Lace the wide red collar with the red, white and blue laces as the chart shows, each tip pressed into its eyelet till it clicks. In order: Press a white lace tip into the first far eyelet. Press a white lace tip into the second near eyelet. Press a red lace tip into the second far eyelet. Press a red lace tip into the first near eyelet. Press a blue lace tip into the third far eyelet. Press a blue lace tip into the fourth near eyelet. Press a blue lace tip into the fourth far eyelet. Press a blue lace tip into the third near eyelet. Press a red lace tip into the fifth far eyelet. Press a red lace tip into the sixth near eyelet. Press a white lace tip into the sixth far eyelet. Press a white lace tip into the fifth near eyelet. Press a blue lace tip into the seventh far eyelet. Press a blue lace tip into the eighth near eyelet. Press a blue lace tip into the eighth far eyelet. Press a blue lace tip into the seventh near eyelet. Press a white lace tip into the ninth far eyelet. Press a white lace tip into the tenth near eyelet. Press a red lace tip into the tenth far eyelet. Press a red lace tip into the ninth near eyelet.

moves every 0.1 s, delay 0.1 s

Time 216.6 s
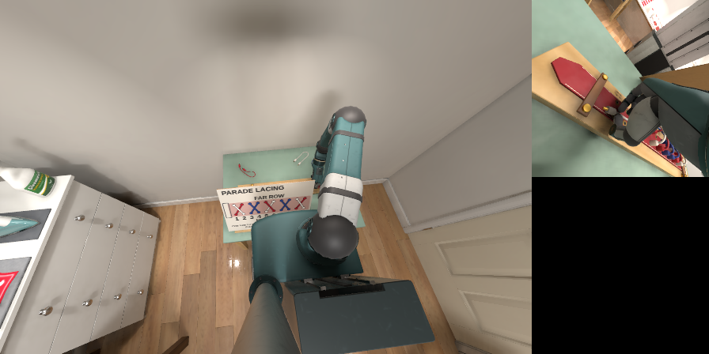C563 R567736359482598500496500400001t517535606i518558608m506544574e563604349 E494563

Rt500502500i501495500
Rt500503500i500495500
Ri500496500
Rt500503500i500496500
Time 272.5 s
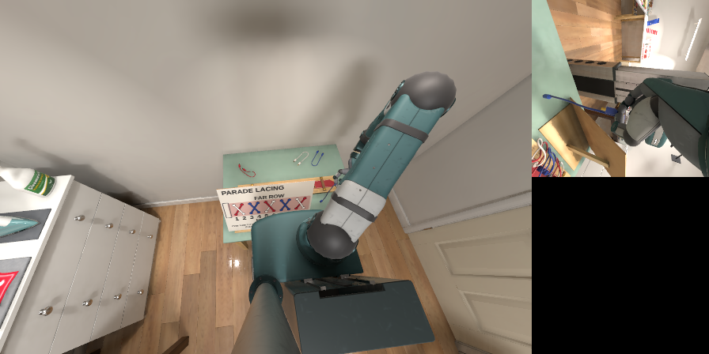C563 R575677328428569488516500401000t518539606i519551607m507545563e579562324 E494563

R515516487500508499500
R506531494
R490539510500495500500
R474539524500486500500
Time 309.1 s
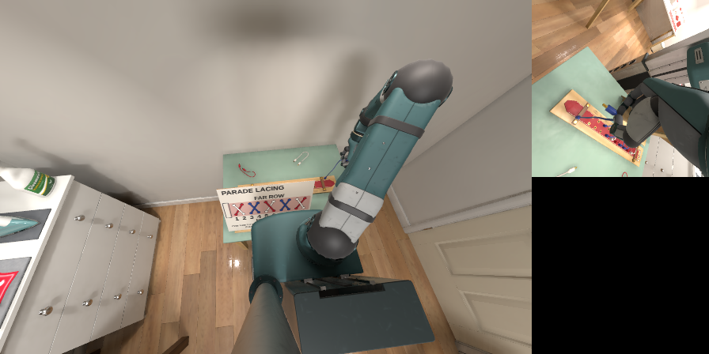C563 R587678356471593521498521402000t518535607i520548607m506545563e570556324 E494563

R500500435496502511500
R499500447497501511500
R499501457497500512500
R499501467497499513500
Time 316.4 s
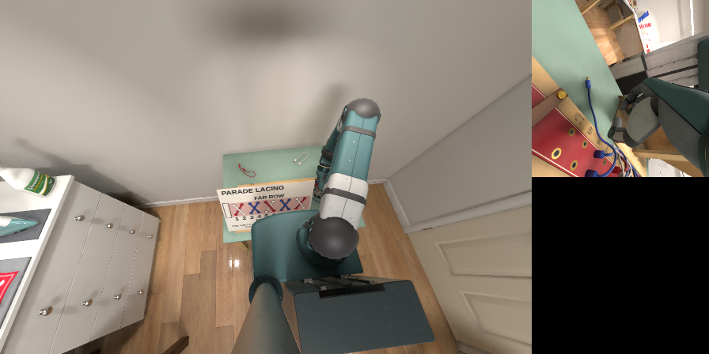C563 R564724338464593488506490401008t518530607i518564608m506543574e567594347 E494563

R507510483505521480500
R505510487504516486500
R504509491502511491500
R502505496501505496500
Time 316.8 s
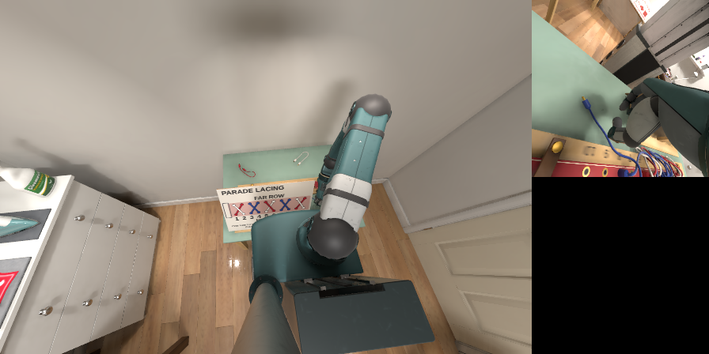C563 R568728332488599502477499403008t518530607i518564608m506543574e570589344 E494563

R500502499
hold
R500500500500500500500
R501501500500501500500
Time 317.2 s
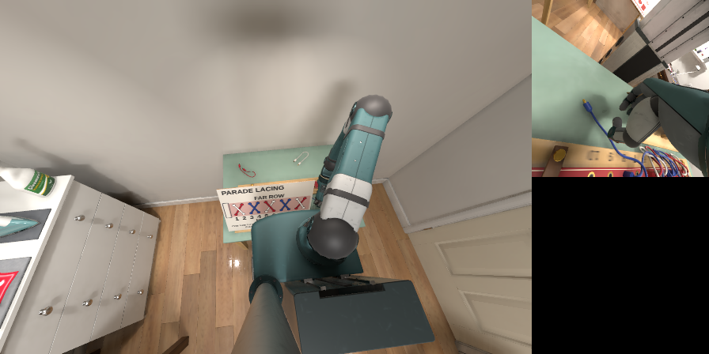C563 R568729331490599502475500403008t518530607i518564608m506543574e571589344 E494563

R507508499500503500500
R514515499500505500500
R516517498500506500500
R514515498500506500500
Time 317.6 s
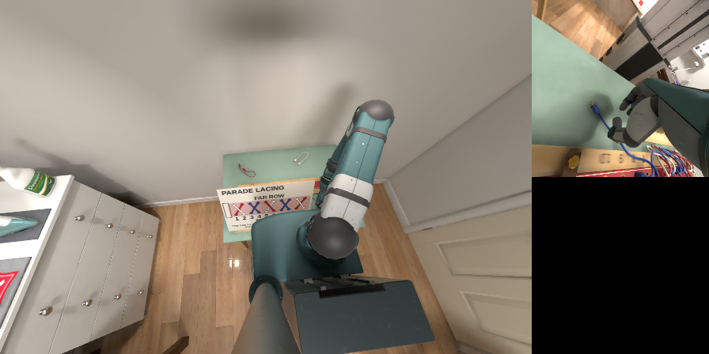C563 R572733331490599503469500405008t518530607i518564608m506543574e574593343 E494563

R508509499
hold
hold
hold
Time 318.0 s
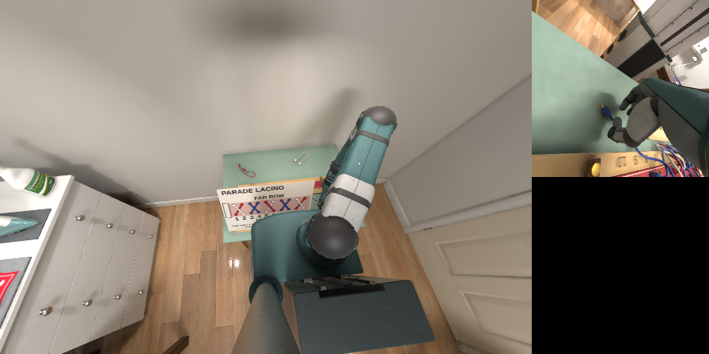C563 R575736330490599503466499406008t518530607i518564608m506543574e579597342 E494563

hold
hold
R499500500
hold
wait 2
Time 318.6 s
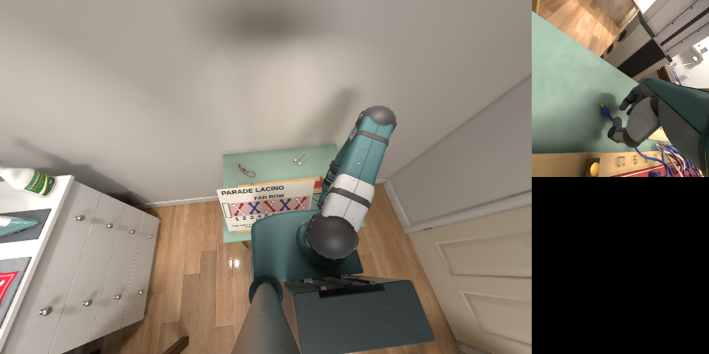C563 R575736331490599503466500406008t518530607i518564608m506543574e578597342 E494563

R500504500t500504500i501495500
R500509500
R500513500t500504500i501495500
R500514500i500495500
R500511500t500502500i500495500
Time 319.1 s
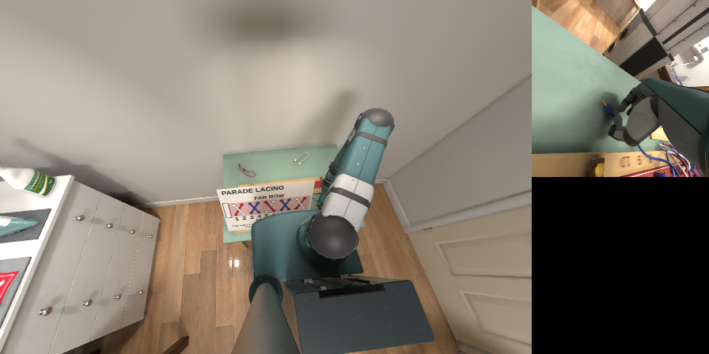C563 R575738331490599503466500406003t518533607i518560608m506543574e579600343 E494563

R500506500t500497500i500495500
R500502500i501495500
Ri501496500
Ri501496500
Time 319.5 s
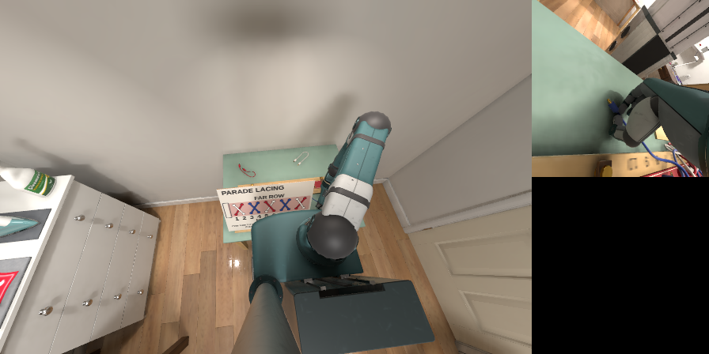C563 R575742330490599503466499406001t518533607i519554608m506543574e579603343 E494563

Ri500496500
Ri500496500
Rt500502499i500499500
Rt501506498i501497498m500500498
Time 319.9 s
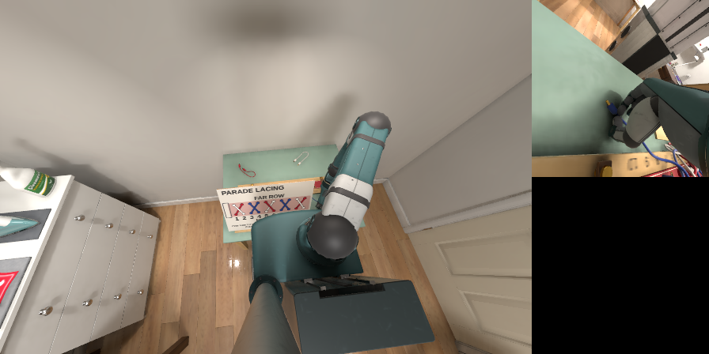C563 R575742330490599503466499406000t518532607i520549607m506543574e579603343 E494563

Rt501509496i501495496m500500497
Rt501509497
Rt500508497i500494497m500500497
R500499500m500500497
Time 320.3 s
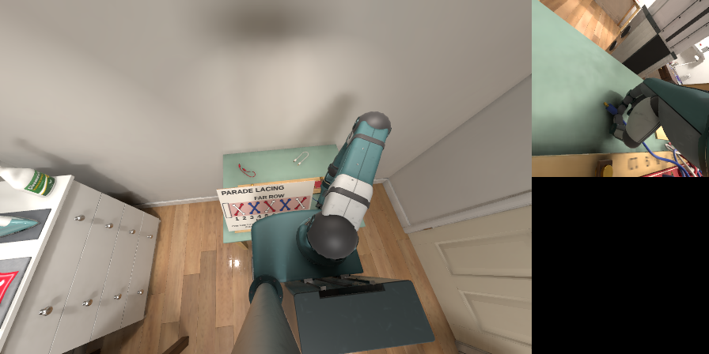C563 R575742330490599503466499406000t518535606i520549606m506543572e579603343 E494563

R500496500i500494497m500500497
R500491500i498495497m500500497
R500486500t500505498i498497498m500500497
R500482500t500504498m500500497
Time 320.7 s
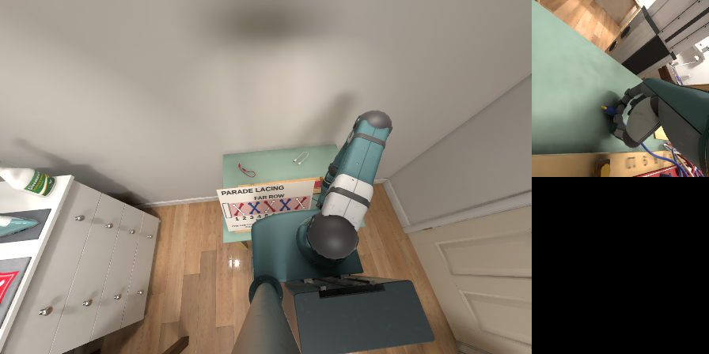C563 R575740330490599503466500406000t518535606i520549607m506544568e579601343 E494563

R500481500
R500488500m500501498
R500496500
hold
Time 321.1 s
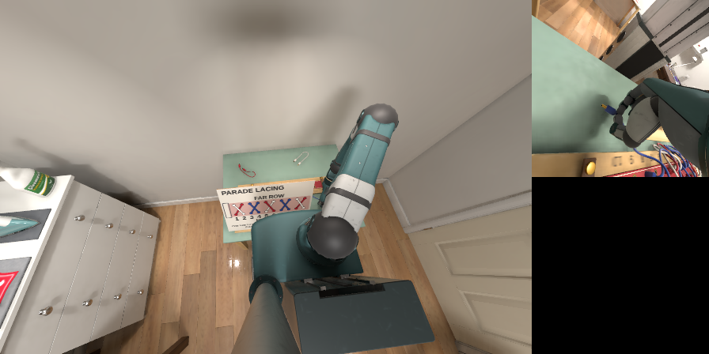C563 R575734331490599503466500406000t518535606i520549607m507544565e578595342 E494563

Rt500505498
Ri500495497
R499498500500499500500m500500499
R496487504499496503500
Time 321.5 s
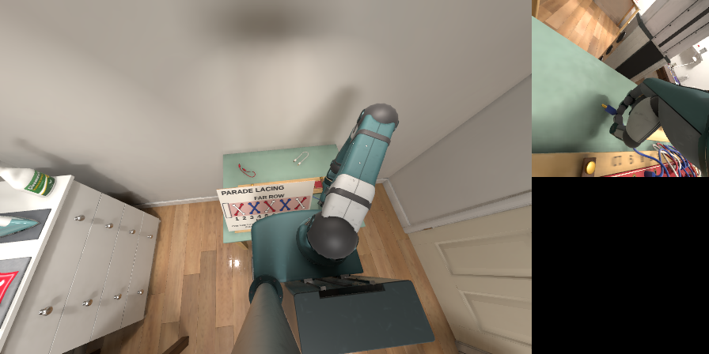C563 R575734331490599503466500406000t518535607i520549607m507545564e578595342 E494563

R493474508498491506500
R489459513498484512500
R484449517497478517500t500506497i501494496
R476448521495474519500t500507497
